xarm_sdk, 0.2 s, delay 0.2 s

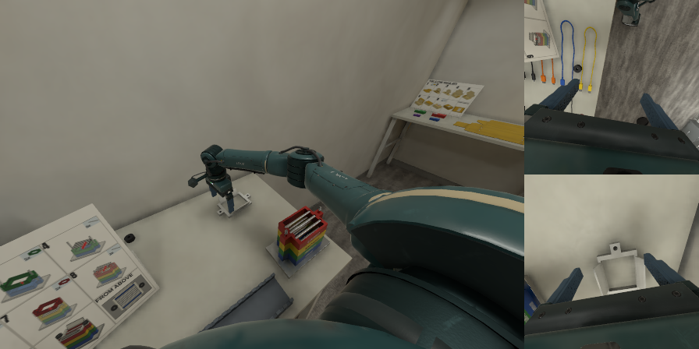R 589 -210 76, 0 0 -100, 99 14 0, 110. L 131 459 227, 0 0 -100, -100 0 0, 110. Base. Head -36 37. Camera 99 -51 581, 64 -47 -61, -59 -81 0
right.set_servo_cartesian([589.0, -210.1, 75.7, -179.9, 0.1, 98.3])
right.set_gripper_position(848)
left.set_servo_cartesian([131.4, 458.9, 227.2, -179.9, 0.0, -90.3])
left.set_gripper_position(850)
base.move(0.0, 0.0, 0.0)
head.move(-36.0, 37.3)

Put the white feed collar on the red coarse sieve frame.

right.set_servo_cartesian([599.6, -209.1, 75.4, -179.9, 0.1, 96.8])
